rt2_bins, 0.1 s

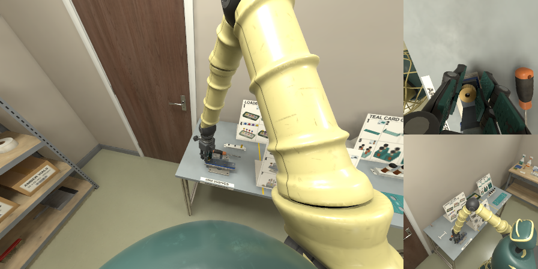R 623 -174 84, 1 0 -100, 53 -85 0, 26. Camera 130 -20 749, 71 -18 -68, -24 -97 0

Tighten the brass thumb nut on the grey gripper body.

0 128 127 128 128 128 110 255
